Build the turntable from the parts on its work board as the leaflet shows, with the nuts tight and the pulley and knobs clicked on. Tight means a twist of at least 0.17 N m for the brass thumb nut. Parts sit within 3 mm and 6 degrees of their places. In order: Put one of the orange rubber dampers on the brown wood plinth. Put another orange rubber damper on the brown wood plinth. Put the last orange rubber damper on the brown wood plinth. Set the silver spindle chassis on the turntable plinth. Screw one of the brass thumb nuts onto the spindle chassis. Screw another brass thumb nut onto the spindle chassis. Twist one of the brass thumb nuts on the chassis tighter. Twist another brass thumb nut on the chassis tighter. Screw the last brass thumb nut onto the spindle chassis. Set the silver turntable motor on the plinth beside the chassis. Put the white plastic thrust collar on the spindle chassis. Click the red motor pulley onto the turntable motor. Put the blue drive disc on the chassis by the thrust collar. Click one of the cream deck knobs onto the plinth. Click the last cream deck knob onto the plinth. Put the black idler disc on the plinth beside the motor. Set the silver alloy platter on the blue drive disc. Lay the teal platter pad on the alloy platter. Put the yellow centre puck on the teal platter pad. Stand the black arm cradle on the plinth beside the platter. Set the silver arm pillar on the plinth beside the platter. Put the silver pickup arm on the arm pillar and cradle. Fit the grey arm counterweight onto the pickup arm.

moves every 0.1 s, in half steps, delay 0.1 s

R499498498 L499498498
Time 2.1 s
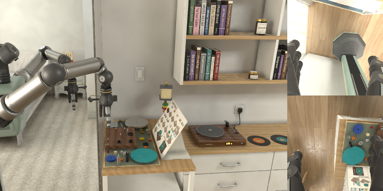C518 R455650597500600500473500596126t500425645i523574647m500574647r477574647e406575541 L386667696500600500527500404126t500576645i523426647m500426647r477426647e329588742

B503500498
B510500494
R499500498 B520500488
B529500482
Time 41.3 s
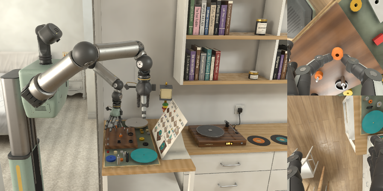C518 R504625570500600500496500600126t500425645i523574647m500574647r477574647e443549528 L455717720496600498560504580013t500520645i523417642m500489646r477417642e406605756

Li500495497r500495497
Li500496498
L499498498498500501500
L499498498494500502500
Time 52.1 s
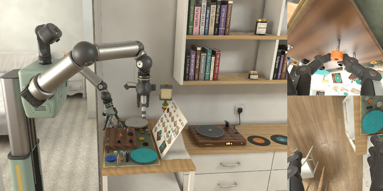C518 R504625570500600500497500600126t500425645i523574647m500574647r477574647e443550528 L456717720536586463564507577013t500519645i523399630m500488646r477400631e374606761

L498498497499500498500
L496500498496500495500
L494504499495500494500
L496504498
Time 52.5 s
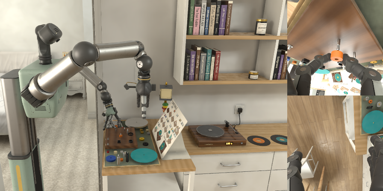C518 R504625570500600500496500600126t500425645i523574647m500574647r477574647e443550528 L456717720537585462564507577013t500519645i523399630m500488646r477400631e373606761

L499502498
L502502499
L500502497
L499502498
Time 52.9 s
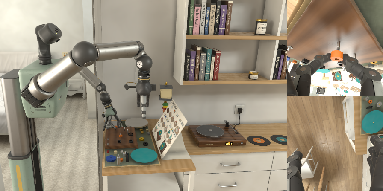C518 R504625570500600500496500600126t500425645i523574647m500574647r477574647e443550528 L456718720538583461564507577013t500519645i523399630m500488646r477400631e373606761

L497502500
L498502501
L500502500
L499502498
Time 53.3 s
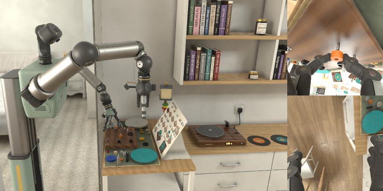C518 R504625570500600500496500600126t500425645i523574647m500574647r477574647e443550528 L456719720538583461564507577013t500519645i523399630m500488646r477400631e374606761

hold
hold
hold
L498502497
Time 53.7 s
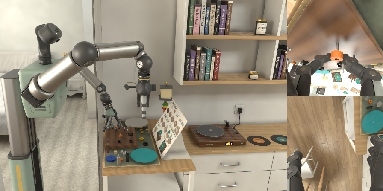C518 R504625570500600500496500600126t500425645i523574647m500574647r477574647e443550528 L456720720538583461564507577013t500519645i523399630m500488646r477400631e374606761

L498506497
L499512498
L497514500
L497510500
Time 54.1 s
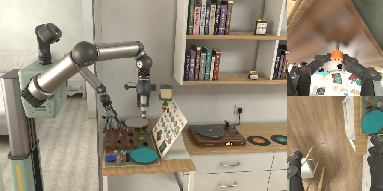C518 R504625570500600500496500600126t500425645i523574647m500574647r477574647e443550528 L456722720538583461564507577013t500519645i523399630m500488646r477400631e376606761

L499506498
L499504498
L498504497
L496504495500500500500
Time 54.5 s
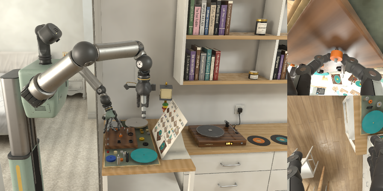C518 R504625570500600500496500600126t500425645i523574647m500574647r477574647e443549528 L456723720539583461564507577012t500518645i523399630m500488646r477400631e377607761

L496502495t500501500m500499500
Lt500502500
Lm500499500
Lt500503501m500499500
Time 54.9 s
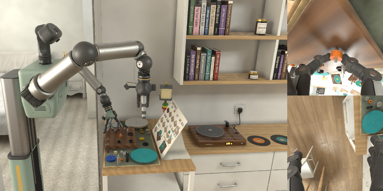C518 R504625570500600500496500600126t500425645i523574647m500574647r477574647e443550528 L456723720539583461564506577013t500518644i523399630m500487646r477400631e377607761

Lt500505501m500497500
Lt500509501m500491500r500499499
Lt500510501i500499499
Lt500511501r500498499
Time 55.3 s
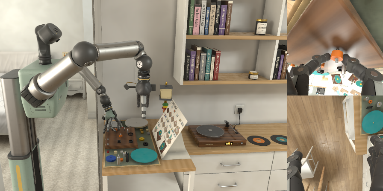C518 R504625570500600500496500600126t500425645i523574647m500574647r477574647e443550528 L456723720539583461564506577021t500521644i523399630m500482646r477399631e377607761

Lt500510501
Lt500509501
hold
Lr500498498
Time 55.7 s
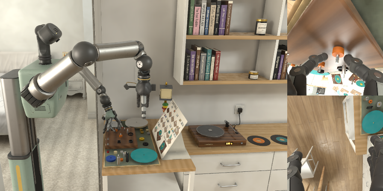C518 R504625570500600500497500600126t500425645i523574647m500574647r477574647e443550528 L456723719539583461564506577031t500527644i523398629m500478647r477399631e377607761

Lt500506502
hold
Lt500505502
L499498498
L501478494t500504502
L502456483500504500500
L506454449502518496500t500497500
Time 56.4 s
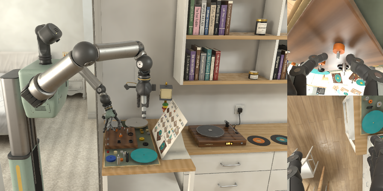C518 R504625570500600500496500600126t500425645i523574647m500574647r477574647e443550528 L456720719539583461564506577035t500531646i523398629m500478647r477399631e376607761

L512466416505536491500t500494499
L515480401510556487500t500493499
L517490399513570484500t500495499
L518494401516576485500
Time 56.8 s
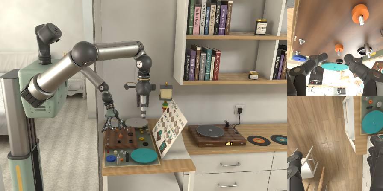C518 R504625570500600500497500600126t500425645i523574647m500574647r477574647e443550528 L459714702531583454585497553030t500526646i523398629m500478646r477399631e380607761

L517496402520574487500
L518494401523574487500
L518494401526574487500
L517494399528572488500e638502439
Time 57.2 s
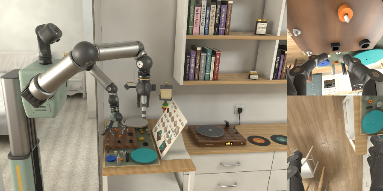C518 R504625571500600500496500600126t500425645i523574647m500574647r477574647e443549528 L463714681514588454599484498029t500525645i523398629m500478647r477399631e401610757

L517496397531570491500e650494416
L517498397532570492500e653486393
L516498398535570493500
L513500400538566493500
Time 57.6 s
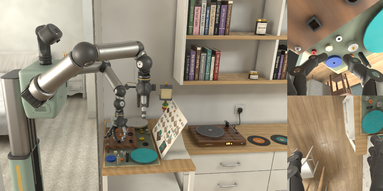C518 R504625570500600500497500600126t500425645i523574647m500574647r477574647e443550528 L466714659500596472581484444028t500525645i523398629m500478646r477399631e432609740

L510500400539562494500
L510504400535552495500
L514506402527540496500
L509518431516524498500
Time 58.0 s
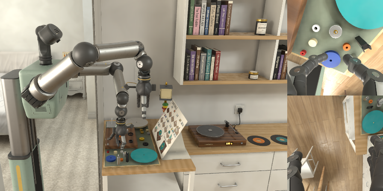C518 R504625570500600500496500600126t500425645i523574647m500574647r477574647e443550528 L470715639497600499549501413028t500525645i523398629m500478646r477399631e456606706

L502530468
L498524494502500499500
hold
hold
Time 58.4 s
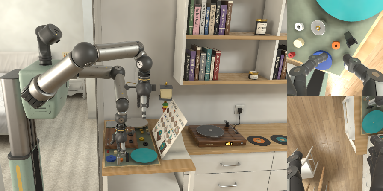C518 R504625570500600500496500600126t500425645i523574647m500574647r477574647e443550528 L471719632498600505543505410028t500525645i523398629m500478646r477399631e461609690

hold
L500518500
L501538502
L501540502
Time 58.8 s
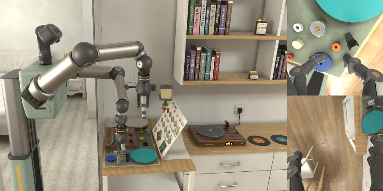C518 R504625570500600500496500600126t500425645i523574647m500574647r477574647e443550528 L471722632498600505543505410028t500525645i523398629m500478646r477399631e461610689

L501530502
L500516503
hold
hold
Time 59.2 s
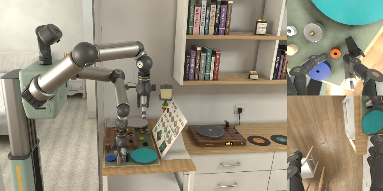C518 R504625570500600500496500600126t500425645i523574647m500574647r477574647e443550528 L471728632498600505543505410028t500525645i523398629m500478646r477399631e460614688

hold
hold
hold
L500500503
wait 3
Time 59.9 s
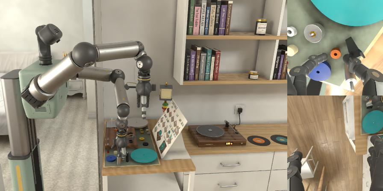C518 R504625570500600500496500600126t500425645i523574647m500574647r477574647e443550528 L472728632498600505543505410028t500525645i523398629m500478646r477399631e460614688

L495508504
L497518505
L498516504
L500508500
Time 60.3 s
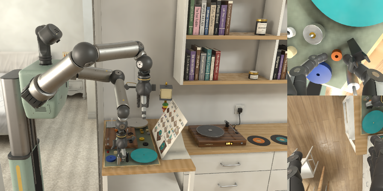C518 R504625570500600500496500600126t500425645i523574647m500574647r477574647e443550528 L471731633498600505544505410028t500525645i523398629m500478646r477399631e460616688

hold
hold
Lt500498500m500502500r500498498
Lt500495500m500505500
hold
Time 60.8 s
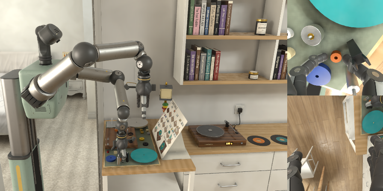C518 R504625570500600500496500600126t500425645i523574647m500574647r477574647e443550528 L472731633498600505544505410027t500524645i523398629m500479646r477399631e460616688

Lt500495500m500505500
Lt500495500m500504500
Lt500497499i500501501m500504499r500498498
Lt500495498i500505504m500508497r500502501
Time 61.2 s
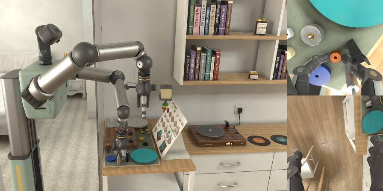C518 R504625570500600500496500600126t500425645i523574647m500574647r477574647e443550528 L472731633498600505543505410019t500520645i523398629m500483647r477400631e460616688

Lt500495498i500506505r500504504
Lt500494498i500506505m500509497r500505504
Li500506505r500504503
Li500506505r500504503
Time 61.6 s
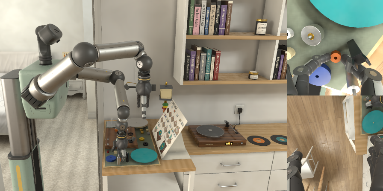C518 R504625570500600500496500600126t500425645i523574647m500574647r477574647e443550528 L472731633498600505543505410017t500519645i523403634m500484646r477405636e460616688

Li500507505r500504503
Li500503502
L498496501e502492496
L497476500i500501501
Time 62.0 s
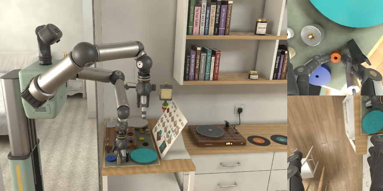C518 R504625570500600500496500600126t500425645i523574647m500574647r477574647e443550528 L472731633498600505544505410017t500519645i523410639m500485646r477409639e460616688

L499452498
L500424516
L500410538t500494498i500499499m500507498
L498422568500490500500
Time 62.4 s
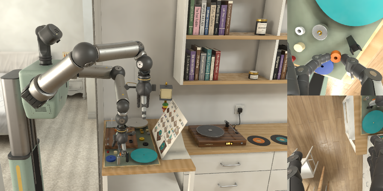C518 R504625570500600500496500600126t500425645i523574647m500574647r477574647e443550528 L472719635498600505543505410017t500519645i523410640m500485646r477409639e460609691

L495442593498480501500
L495468612498470501500
L497486621501464502500
L497496618501462502500e450492591
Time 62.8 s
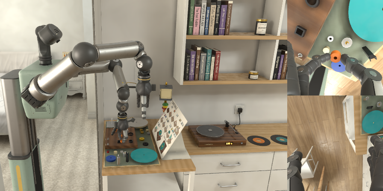C518 R504625570500600500496500600126t500425645i523574647m500574647r477574647e443550528 L471709655498600504558504419017t500519645i523413641m500484646r477409639e454601711

L497498615500462500500e445492585
L496500613500462500500e439496584
L496502616501462502500e439502572
L498504619503462500500e437502568
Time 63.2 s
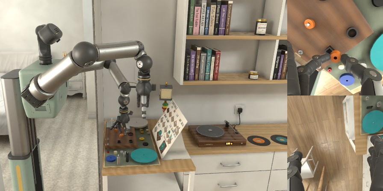C518 R504625570500600500496500600126t500425645i523574647m500574647r477574647e443549528 L471709681496600503579505439017t500519645i523413641m500484646r477409639e442599730

L501502620502462499500e435500562
L501500617500464500500e439500552
L500498615500464500500e441502545
L498498604502472499500e451500534
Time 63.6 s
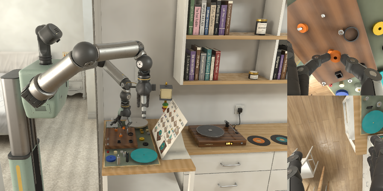C518 R504625570500600500496500600126t500425645i523574647m500574647r477574647e443550528 L471709706495600501593505463017t500519645i523413641m500484646r477409639e427599744

L499500585503480500500
L499506557
L497512531500496500500
L497510512
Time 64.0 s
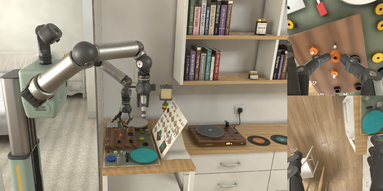C518 R504625570500600500496500600126t500425645i523574647m500574647r477574647e443550528 L471711723495600501597505475017t500519645i523413641m500484646r477409639e419600750

hold
hold
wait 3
L499496496
hold
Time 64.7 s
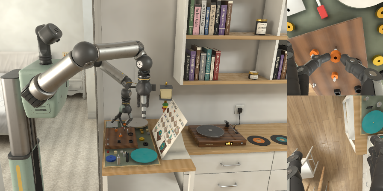C518 R504625570500600500496500600126t500425645i523574647m500574647r477574647e443550528 L471712724495600501597505475017t500519645i523413641m500484646r477409639e418600750

hold
L498498497
Lm500509497
hold
L498506497
L495512497
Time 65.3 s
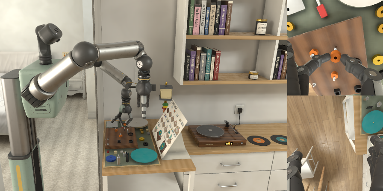C518 R504625570500600500496500600126t500425645i523574647m500574647r477574647e443550528 L471712724495600501597505475017t500519645i523413641m500484646r477409639e418600750

L496514498
L497512500
L497510500e503516498
Le500518500
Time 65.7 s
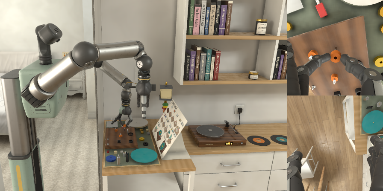C518 R504625570500600500496500600126t500425645i523574647m500574647r477574647e443550528 L471715723495600501597505475017t500519645i523413641m500484646r477409639e419602750

L496500498
hold
hold
hold
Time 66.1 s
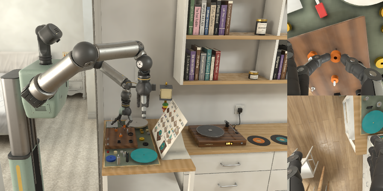C518 R504625570500600500496500600126t500425645i523574647m500574647r477574647e443550528 L471716724495600501597505475017t500519645i523413641m500484646r477409639e418604750

L498500497
L498502494
L496502495
L498502497
hold
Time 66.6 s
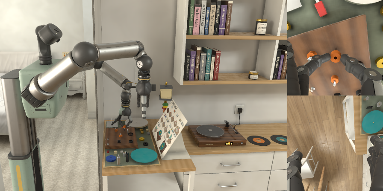C518 R504625570500600500496500600126t500425645i523574647m500574647r477574647e443550528 L471716723495600501597505475017t500519645i523413641m500484646r477409639e418604750

L499500498
L500502497
hold
L499502496
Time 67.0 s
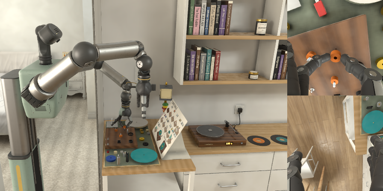C518 R504625570500600500496500600126t500425645i523574647m500574647r477574647e443550528 L471717723495600501597505475016t500519645i523413641m500484646r477409639e419605750

hold
hold
hold
L499504498
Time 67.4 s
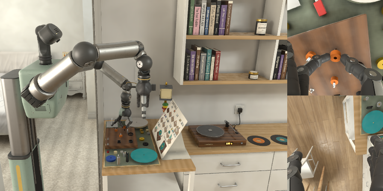C518 R504625570500600500496500600126t500425645i523574647m500574647r477574647e443550528 L471718723495600501597505475016t500519645i523413641m500484646r477409639e419605749

L499508498
L499512498
L498514497
L498516497
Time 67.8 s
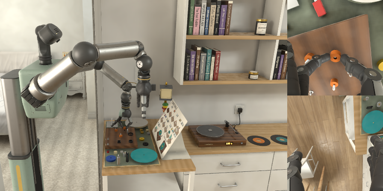C518 R504625570500600500496500600126t500425645i523574647m500574647r477574647e443550528 L471720723495600501597505475016t500518644i523413641m500484646r477409639e419606749

L499514496
L499510496
L499506496
L498504497
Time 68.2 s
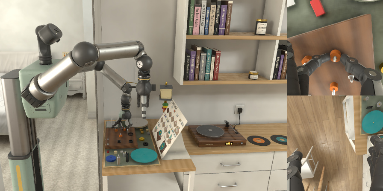C518 R504625570500600500496500600126t500425645i523574647m500574647r477574647e443550528 L471723723495600501597505475016t500518644i523413641m500484646r477409639e420607749

L498504497t500497500i500497498m500507498
Lt500499500i500499499m500502499
Lt500501500i500499500m500499500
hold
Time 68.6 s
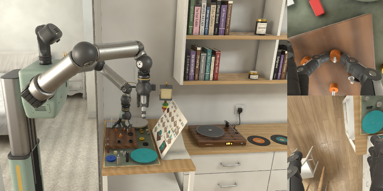C518 R504625570500600500496500600126t500425645i523574647m500574647r477574647e443550528 L471723723495600501597505475017t500518644i523414642m500483647r477409639e420607748

Lt500502500
Li500499500m500499500
Lt500505501i500499499m500497500r500499499
Lt500506501m500496500
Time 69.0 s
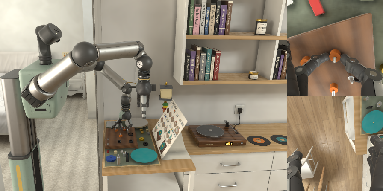C518 R504625570500600500496500600126t500425645i523574647m500574647r477574647e443550528 L471723723495600501597505475019t500518644i523412640m500481647r477409639e421607748

Lt500507501
Lt500507501m500499500
Lt500507501
Li500495497
hold
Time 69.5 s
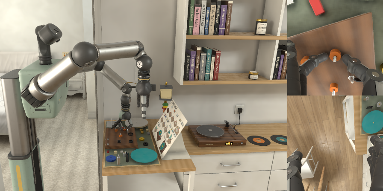C518 R504625570500600500496500600126t500425645i523574647m500574647r477574647e443550528 L471723722495600501597505475027t500523644i523417643m500478647r477409638e420607748

hold
L499480498
L499460498
L499450498t500499500i500494496m500499500r500496497
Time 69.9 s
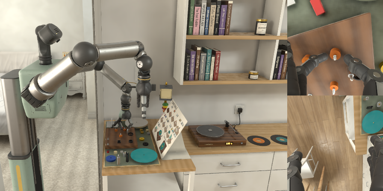C518 R504625570500600500496500600126t500425645i523574647m500574647r477574647e443550528 L471721722495600501597505475030t500526645i523412641m500478647r477409638e420607749

L497452500t500497500i500490493r500493494
L496470498i500493495r500492493
Li500495496r500493494
Li500496496r500495496
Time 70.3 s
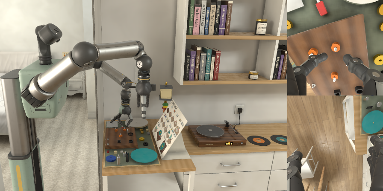C518 R504625570500600500496500600126t500425645i523574647m500574647r477574647e443550528 L471713722495600501597505475029t500524645i523405636m500478647r477402633e417604750

hold
Li500495496r500498499
Li500495496
Li500495496
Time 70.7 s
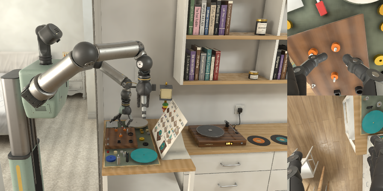C518 R504625570500600500496500600126t500425645i523574647m500574647r477574647e443550528 L471714722495600501597505475028t500524645i523404635m500478647r477397629e418604750

L497498500i500496496
L497498500i500496496
hold
hold
Lt500503501i500497498m500498501r500501501
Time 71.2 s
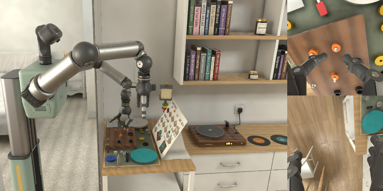C518 R504625570500600500496500600126t500425645i523574647m500574647r477574647e443550528 L471714723495600501597505475028t500524645i523401633m500478647r477397629e417604750

Lt500515504i500503502m500485503r500508506
Lt500530505i500515510m500467504r500515511
Lt500544500i500523513m500460500r500521513
Lt500539497i500521511m500463496r500521511
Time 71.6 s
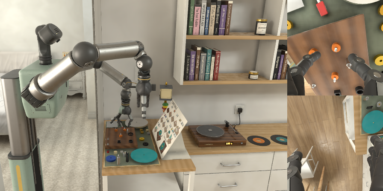C518 R504625570500600500496500600126t500425645i523574647m500574647r477574647e443550528 L471714723495600501597505475067t500541650i523409638m500456651r477408637e417604750

Lr500515507
Lt500514496m500488497
Lt500507498
hold
